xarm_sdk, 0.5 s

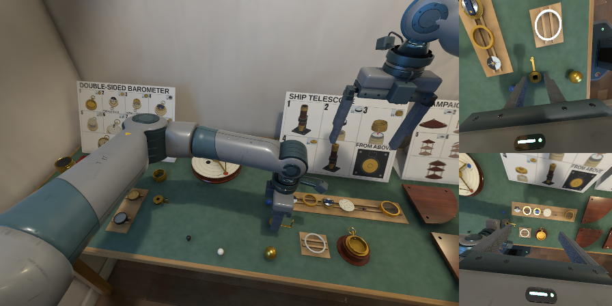R 590 -238 304, 0 0 -100, 0 -100 0, 128. L 509 -66 31, 0 0 -100, -100 2 0, 46. Base. Head 10 42. Camera 139 13 628, 73 13 -67, 17 -99 0
right.set_servo_cartesian([590.2, -237.9, 304.5, -180.0, 0.1, 0.0])
right.set_gripper_position(850)
left.set_servo_cartesian([508.9, -65.7, 31.0, 179.8, 0.1, -91.0])
left.set_gripper_position(303)
base.move(0.0, 0.0, 0.0)
head.move(9.9, 42.0)

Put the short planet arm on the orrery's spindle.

right.set_servo_cartesian([590.1, -237.9, 304.6, -180.0, 0.1, 0.0])
left.set_servo_cartesian([508.3, -65.9, 14.2, 180.0, 0.0, -91.0])
base.move(0.0, -0.1, 0.0)
head.move(9.8, 42.0)
